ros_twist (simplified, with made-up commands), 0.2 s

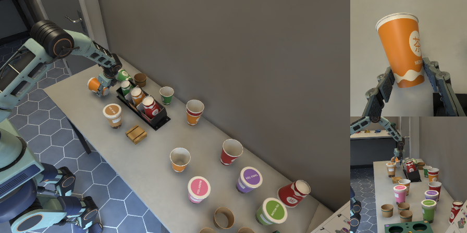R 551 217 57, -12 44 -89, 97 24 -1, 58. Base. Camera 175 -659 915, 49 40 -78, 69 -72 6

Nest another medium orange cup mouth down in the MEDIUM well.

twist: {linear: {x: 0.007, y: -0.043, z: 0.179}, angular: {x: -0.60, y: -0.01, z: -0.16}}
gripper: {position: 0.057}
cmd_vel: {linear: {x: 0.000, y: 0.000}, angular: {z: 0.00}}
